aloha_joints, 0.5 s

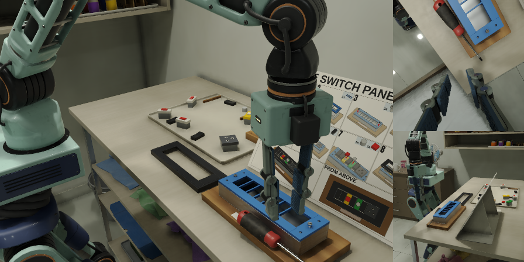R joints 67 42 4 68 -2 69 -135, 287 -551 188, 1 0 -100, 94 -33 1, 31. Torso joints 379. Base. Camera -73 -866 545, 49 76 -44, 82 -56 -6
[1.177, 0.735, 0.070, 1.195, -0.041, 1.208, -2.348, 0.23, 0.379, 0.000, 0.000, 0.000]

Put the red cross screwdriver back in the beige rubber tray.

[1.170, 0.779, 0.093, 1.170, -0.061, 1.192, -2.423, 0.19, 0.379, 0.000, 0.000, 0.000]
